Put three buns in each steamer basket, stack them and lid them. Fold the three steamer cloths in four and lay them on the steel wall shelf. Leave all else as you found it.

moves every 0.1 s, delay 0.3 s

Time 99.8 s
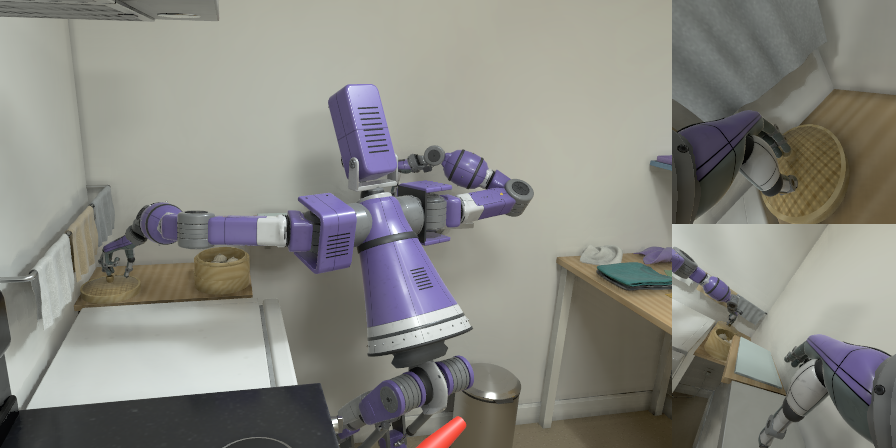C517 R539607709454588509413453517096t515488623i521606624m504606625r487607622e646605678 L335663652488599502598512487036t515478624i524428625m506427626r490460566e413608590

L487501503500500498500
L489504503
L492508502
L496510501
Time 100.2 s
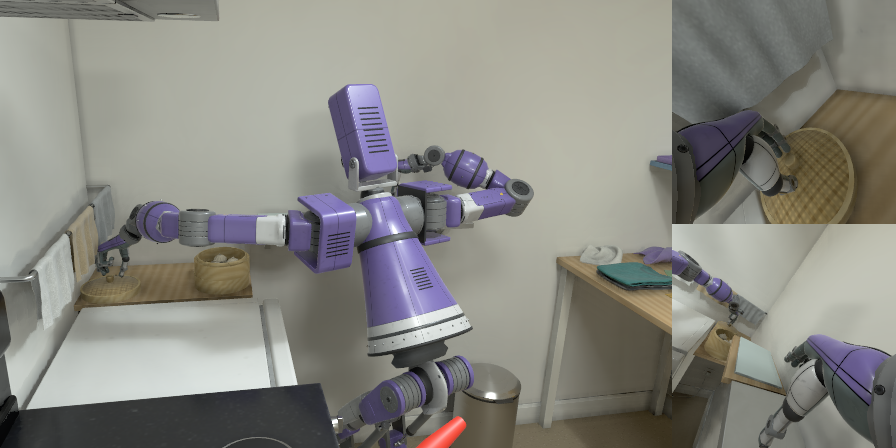C517 R539607709454588509413453517096t515488623i521606624m504606625r487607622e646605678 L331663652490599501599510487036t515478624i524428625m506427626r490460566e413608595

L499508500
hold
hold
L500500500
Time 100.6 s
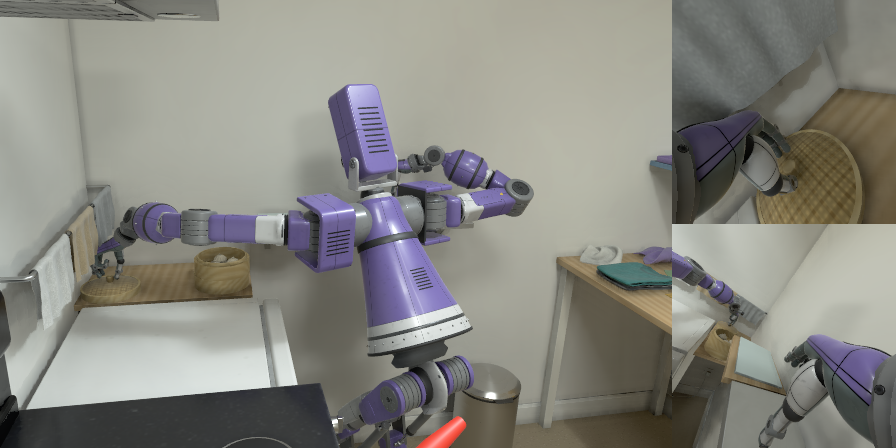C517 R539607709454588509413453517096t515488623i521606624m504606625r487607622e646605678 L328666653492600501599509487036t515478624i524428625m506427626r490460566e413609600

hold
hold
hold
hold
